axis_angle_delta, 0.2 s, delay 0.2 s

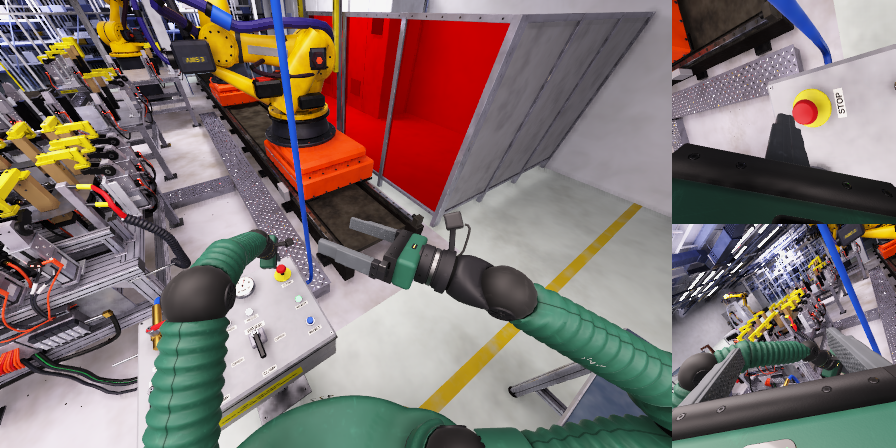R 399 -81 1438, 64 76 -7, 71 -63 -33, 110. L 692 117 1031, 44 -6 -89, -89 12 -45, 0. Camera 114 -17 1746, 71 -13 -69, -18 -98 0

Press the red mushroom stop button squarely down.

right position: 0.0 0.0 0.0; rotation: -0.73 -0.68 -0.02 0.1
left position: 0.0 -0.5 -2.9
